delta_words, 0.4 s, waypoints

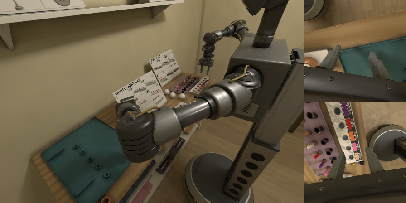R 429 541 1137, 0 100 0, 79 0 -61, 45. L -124 639 442, -1 100 0, -89 0 -46, 64. Base. Camera 722, -4 59 81, 100 7 0

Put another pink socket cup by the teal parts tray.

R right 0 L right 55 down 1 away 86 cw 5 B500500500
